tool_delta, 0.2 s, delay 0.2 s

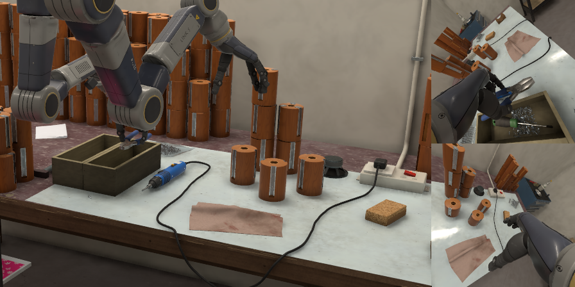R 68 377 1645, 0 100 0, 92 0 40, 96, tips 15 -12 123, 21 106 124, 4 106 125, -13 107 122, -28 104 102. L -208 576 1833, 1 100 0, -97 1 23, 26, tips 14 -18 124, 15 -73 125, 6 -45 62, -10 -42 56, -22 -42 51. Camera 718, 1 30 95, 100 -4 0

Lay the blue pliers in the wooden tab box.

R500500500500500500500 L458597499498500513485t505457484i506542482m500500500r499500500l500500500
